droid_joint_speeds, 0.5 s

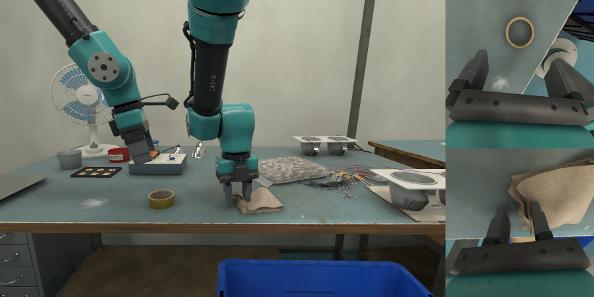R joints -18 62 88 -35 41 2, 698 -31 26, 4 -4 -100, 71 -71 6, 36. L joints -10 34 122 -36 19 -3, 579 161 137, 19 -18 -97, -71 -70 0, 90. Camera 223 -285 277, 82 52 -23, 53 -85 1

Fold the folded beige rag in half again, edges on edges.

[0.00, -0.04, 0.00, 0.05, 0.03, -0.06, 0.62, 0.00, 0.00, 0.00, 0.00, 0.00, 0.00, 0.04]
